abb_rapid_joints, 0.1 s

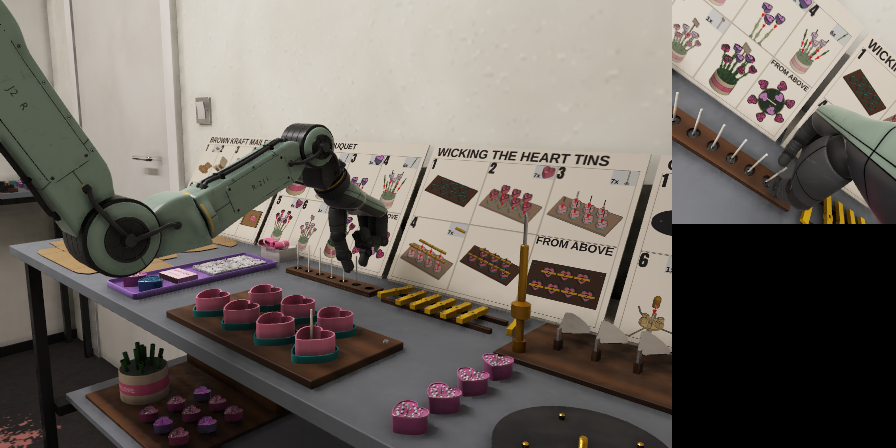R joints 2 23 90 2 -73 -2, 741 0 58, 6 0 -100, 100 0 6, 9, tips 19 36 149, 21 76 150, 8 52 90, -13 48 79. Torso joints 670. Base. Camera -26 -736 329, 68 71 -19, 72 -70 0
MoveAbsJ [2.2,23.4,90.3,1.6,-73.0,-2.1], vmax, fine, tool0;
g_MoveTo 8.7;
Set_thumb [19.5,36.4,148.6];
Set_index [20.8,76.2,149.9];
Set_middle [8.3,52.3,89.9];
Set_ring [-13.3,48.5,79.5];
Set_torso [669.9];
Set_base [0.0,0.0,0.0];

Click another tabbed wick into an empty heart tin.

MoveAbsJ [2.3,23.5,90.1,1.7,-72.9,-2.1], vmax, fine, tool0;
g_MoveTo 6.5;
Set_thumb [19.5,39.4,148.6];
Set_index [20.8,73.7,149.9];
Set_middle [8.2,52.2,89.9];
Set_ring [-13.2,48.5,79.6];
Set_base [-0.1,0.0,0.0];
